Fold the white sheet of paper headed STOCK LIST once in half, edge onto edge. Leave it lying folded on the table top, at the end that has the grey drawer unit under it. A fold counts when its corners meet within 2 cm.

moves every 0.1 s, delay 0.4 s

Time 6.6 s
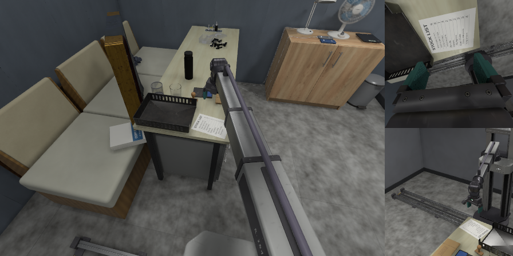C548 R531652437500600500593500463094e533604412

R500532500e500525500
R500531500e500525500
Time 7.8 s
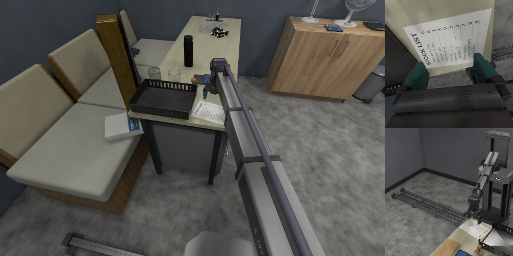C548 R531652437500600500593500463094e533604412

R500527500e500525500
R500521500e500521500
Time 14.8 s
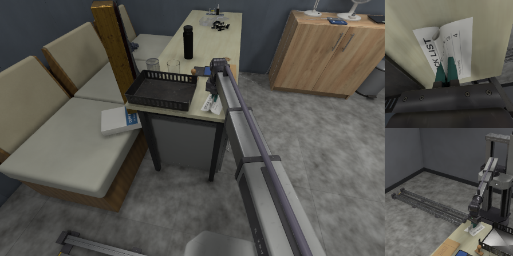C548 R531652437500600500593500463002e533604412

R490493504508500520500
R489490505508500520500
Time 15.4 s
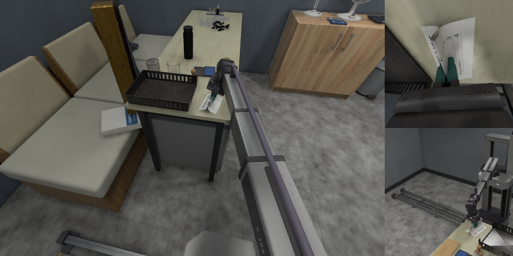C548 R528651438475596510589527463002e540604409

R491481504508500519500
R492482503507500516500
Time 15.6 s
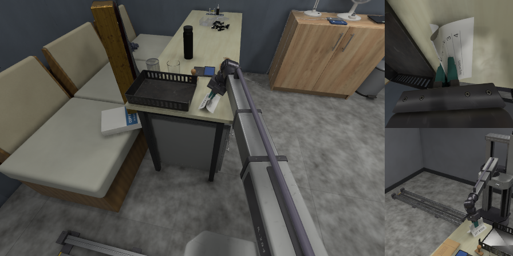C548 R525648439462591515584541465002e543604407

R495489502
R498498501500500501500
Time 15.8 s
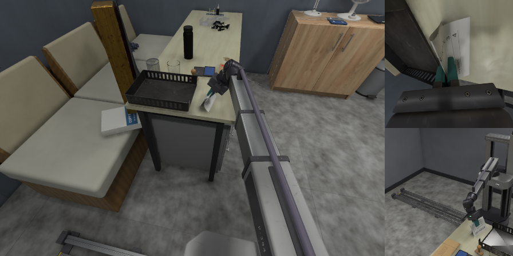C548 R523644440448583521577556469002e548604405

R502508500497500493500
R506515498495500487500
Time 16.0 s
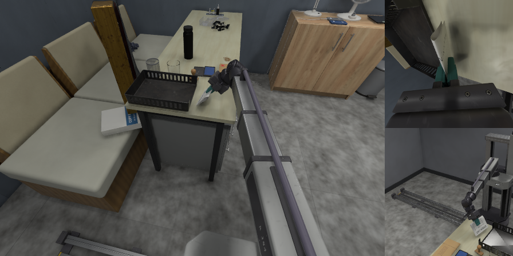C548 R521641441441577524571564471002e549604404

R510519496493500483500
R513519494492500481500
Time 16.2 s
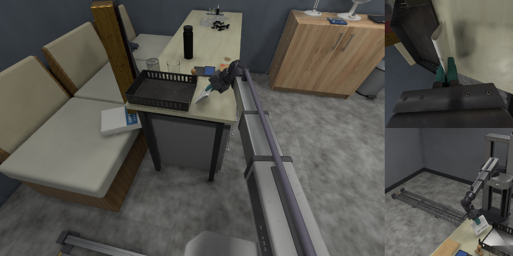C548 R521640441437574526568568472002e551604403

R516518493492500480500
R518515492492500480500
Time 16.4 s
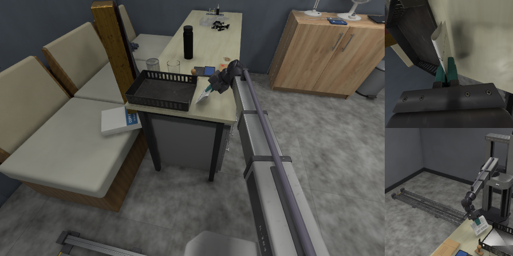C548 R521641441442578524572563471002e550604404

R515511494494500485500
R509506497496500491500
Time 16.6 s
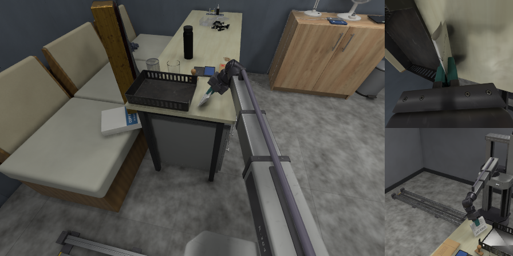C548 R523645440451585520578553468002e548604405

hold
hold
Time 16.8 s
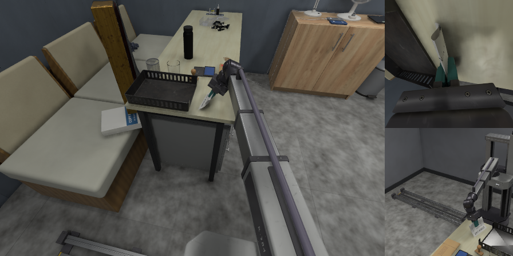C548 R526648439463591516585540465002e546604406

hold
R500499500500500500540
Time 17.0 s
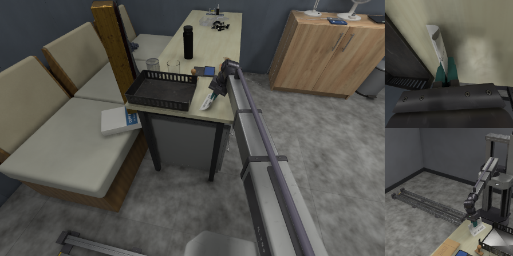C548 R529650437471595512588531464002e544604406

R500499500500500500540
R500500500500500500540
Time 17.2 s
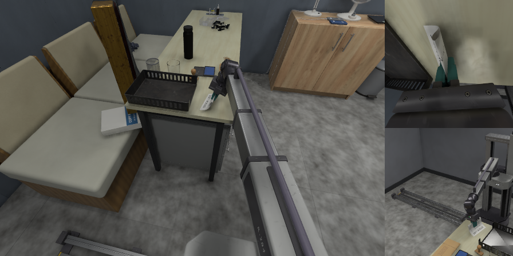C548 R530650437473596511588529464002e544604407

R500500500500500500540
R500500500500500500540
R500500500500500500540
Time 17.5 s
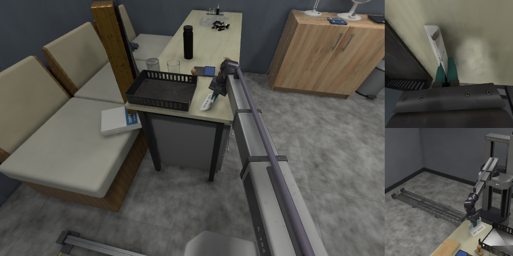C548 R530650437473596511588529464002e543604407

R500500500500500500540
R500500500500500500540
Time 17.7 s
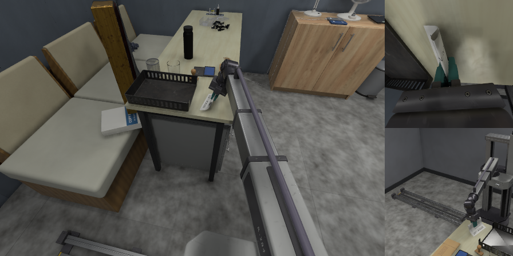C548 R530650437473596511588529464009e543604407

R500500500500500500540
R500500500500500500540
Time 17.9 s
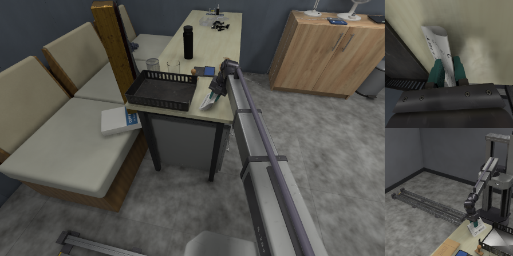C548 R530650437473596511588529464031e543604407

R500500500500500500536
hold
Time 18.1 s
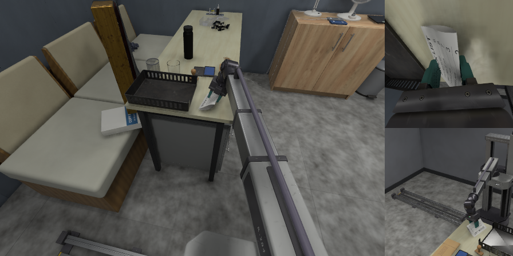C548 R530650437473596511588529464045e543604407

hold
hold
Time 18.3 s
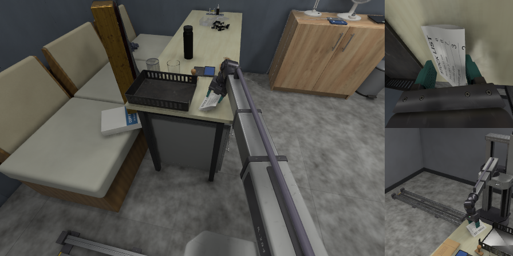C548 R530650437473596511588529464063e543604407

hold
hold
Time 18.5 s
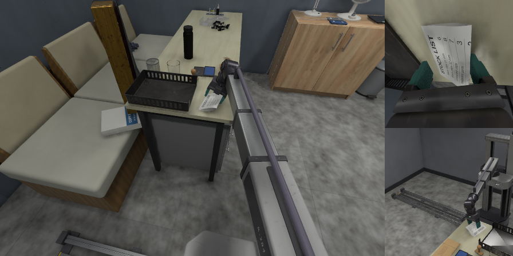C548 R530650437473596511588529464081e543604407

R501500500501495499500
R502501499503487496500
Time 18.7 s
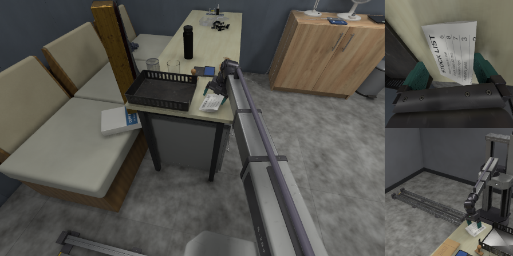C548 R530650437473596511588529464094e543604407

R504502497505475493500
R506503496506463490500
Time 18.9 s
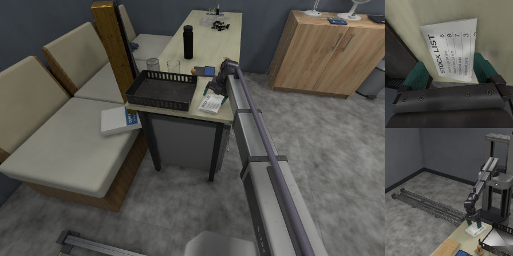C548 R530650437473596511588529464094e543604407

R508504495506452487500
R510504494506444486500
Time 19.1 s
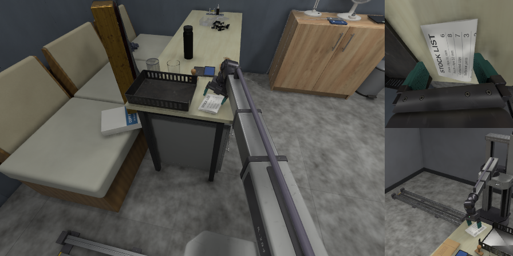C548 R530650437473596511590529468094e544604407

R510503494504441486500
R510502494502440487500
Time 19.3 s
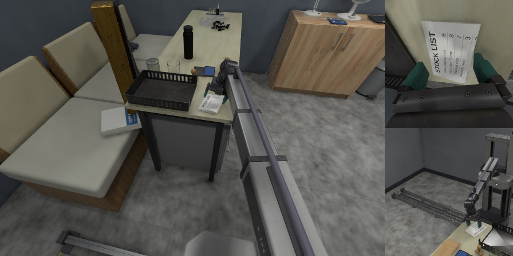C548 R531651437476597510596525486094e543604407

R509501495501445488500
R508501495499454491500
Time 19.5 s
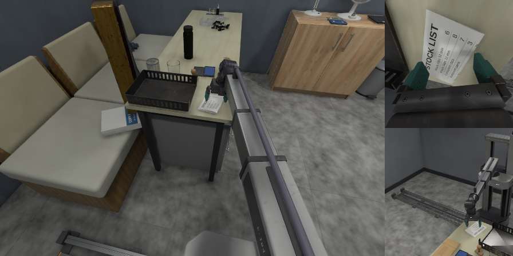C548 R532652436482598507597516520094e542604407

R505500497499468494500
R502500499499484497500
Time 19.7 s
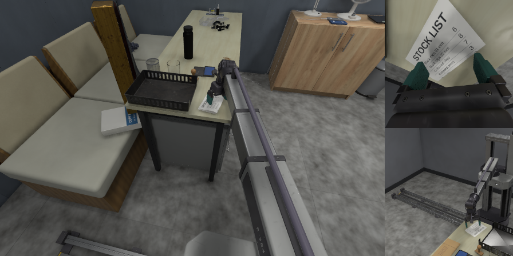C548 R534652434489599504582507557094e541604407

hold
hold
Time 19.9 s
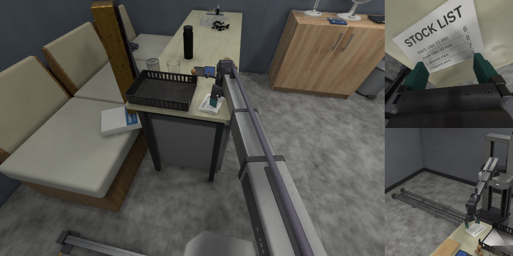C548 R536652433496600502556501583094e540604408

R500500500
hold
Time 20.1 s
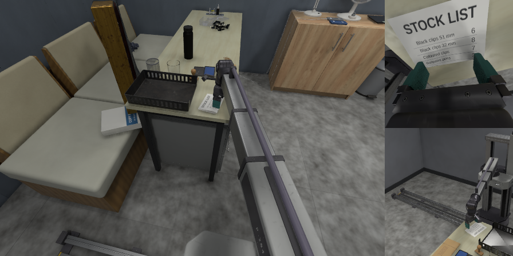C548 R537652433499600500539500592094e539604408

R500501500
hold
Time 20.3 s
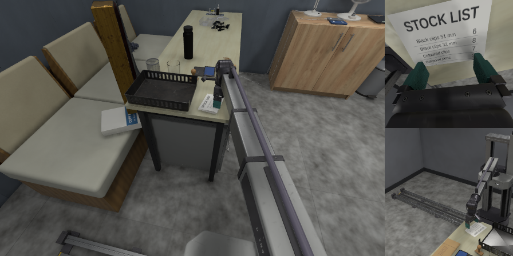C548 R537652433500600500538500593094e539604408

R500502500
R500502500
R500504500
R500504500
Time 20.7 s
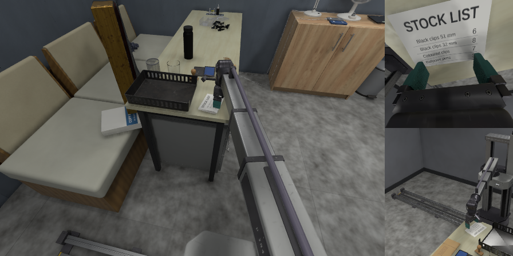C548 R537652433500600500538500593094e539604408

R500505500
R500505500
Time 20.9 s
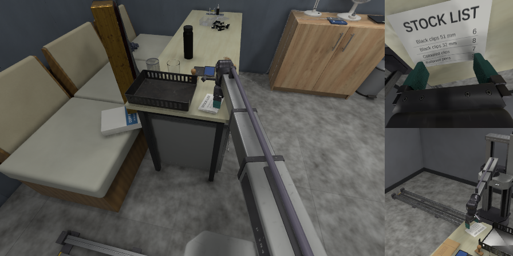C548 R537652433500600500538500593094e539604408

R500505500
R500505500
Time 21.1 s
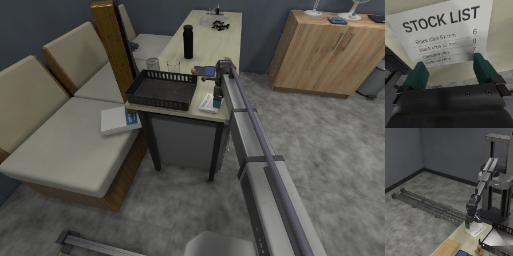C548 R537652433500600500538500593094e539604408

R500505500
R500506500
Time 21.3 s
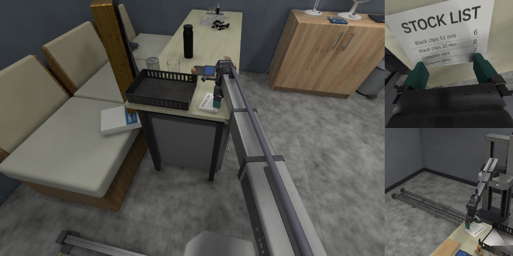C548 R537652433500600500538500593094e539604408

R500505500
R500505500
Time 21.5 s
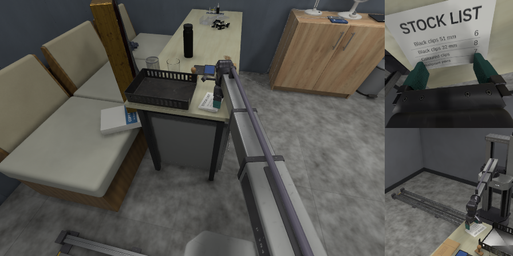C548 R537652433500600500538500593094e539604408

R500504500
R500503500
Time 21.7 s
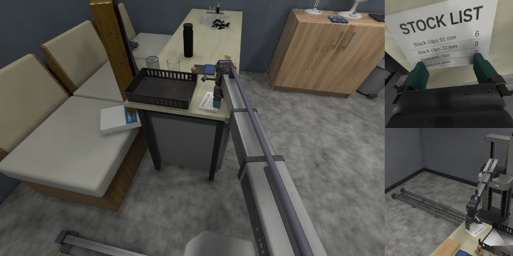C548 R537652433500600500538500593094e539604408

R500502500
R500502500
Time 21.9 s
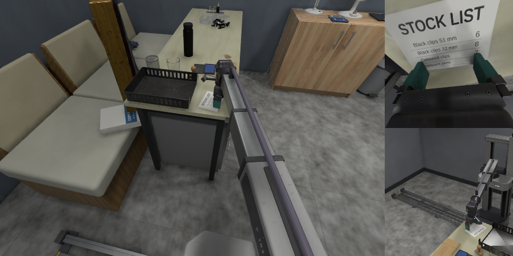C548 R537652433500600500538500593094e539604408

hold
hold
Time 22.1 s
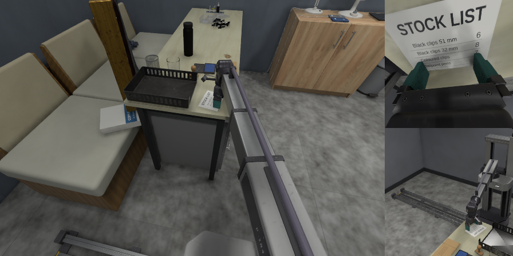C548 R537652433500600500538500593094e539604408

R500501501
hold
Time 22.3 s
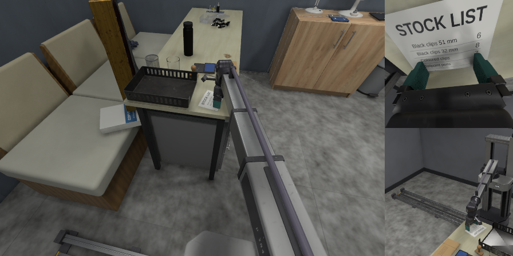C548 R537652433500600500538500593094e539604408

hold
hold
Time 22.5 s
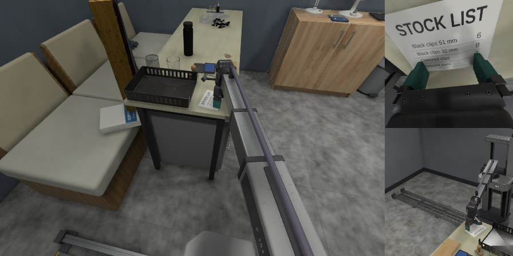C548 R537652433500600500538500593094e539604408

hold
R500499500
R500495500e500494500
R500487500e500486500
R500478500e500480500
R500472500e500475500
R500467500e500474500
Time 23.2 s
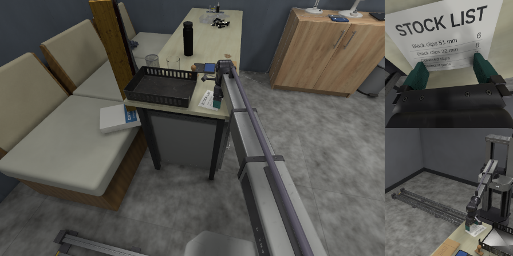C548 R537652433500600500538500593094e539603408

R500467500e500475500
R500469500e500475500
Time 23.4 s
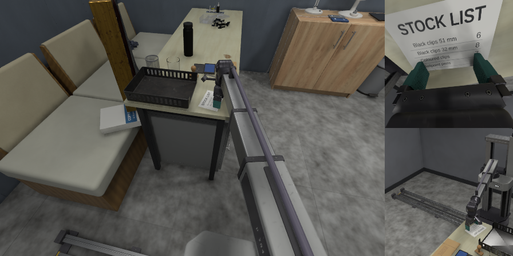C548 R537652433500600500538500593094e539604408

R500469500e500475500
R500468500e500475500
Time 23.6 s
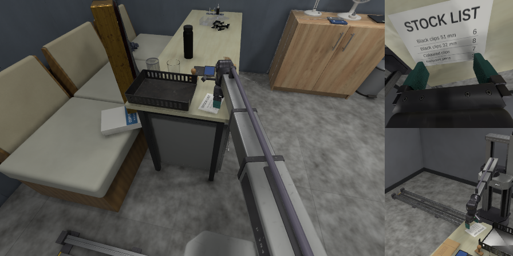C548 R537652433500600500538500593094e539604408

R500469500e500475500
R500469500e500476500
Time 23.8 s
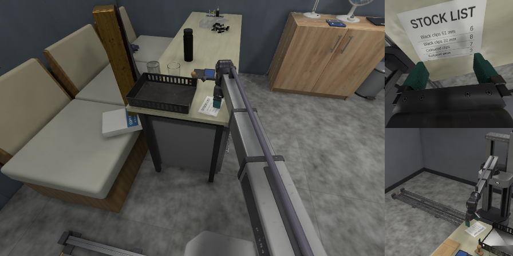C548 R537652433500600500538500593094e539604408

R500469500e500475500
R500470500e500476500
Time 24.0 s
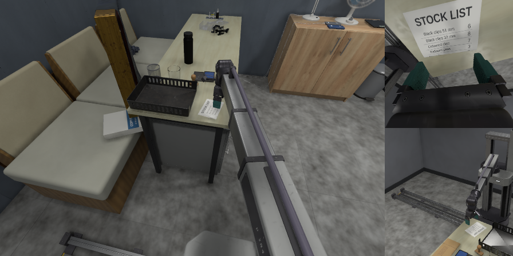C548 R537652433500600500538500593094e539602408

R500473500e500475500
R500479500e500479500
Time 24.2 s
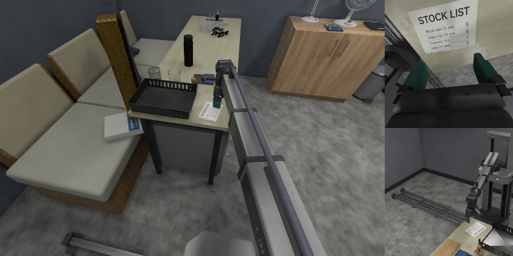C548 R537652433500600500538500593094e539604408

hold
hold
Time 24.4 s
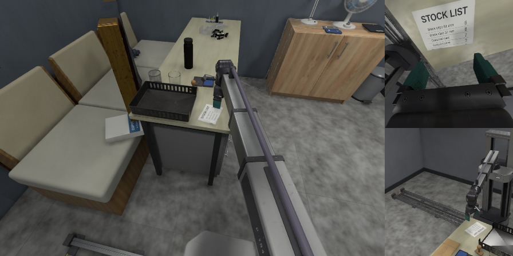C548 R537652433500600500538500593094e539604408

hold
R500500500
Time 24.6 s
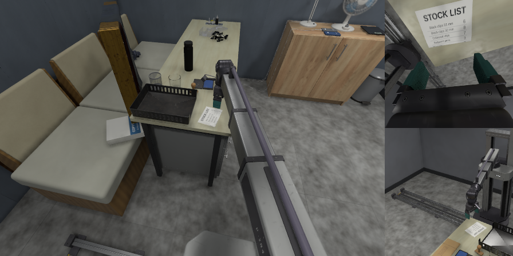C548 R537652433500600500538500593094e539604408

hold
hold
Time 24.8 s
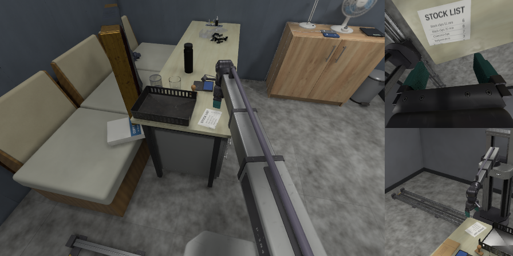C548 R537652433500600500538500593094e539604408

hold
hold
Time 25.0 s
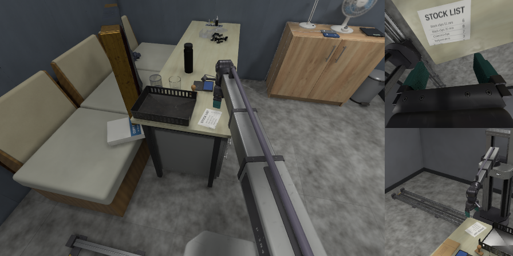C548 R537652433500600500538500593094e539604408

hold
hold
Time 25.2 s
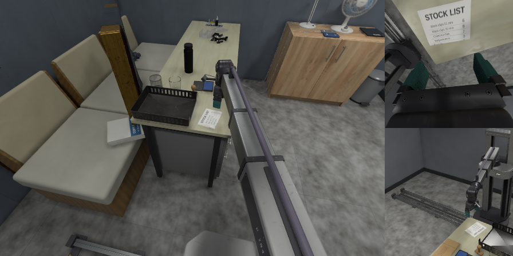C548 R537652433500600500538500593094e539604408

hold
hold
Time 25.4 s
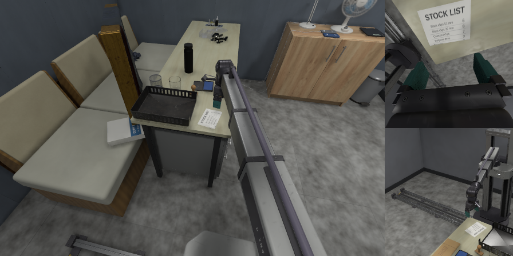C548 R537652433500600500538500593094e539604408

hold
hold
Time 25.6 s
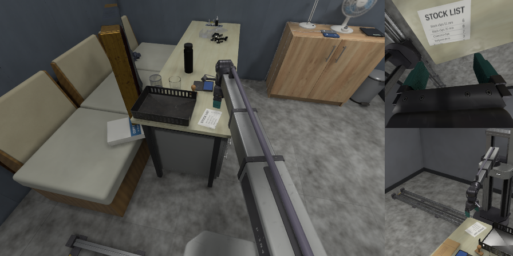C548 R537652433500600500538500593094e539604408

done
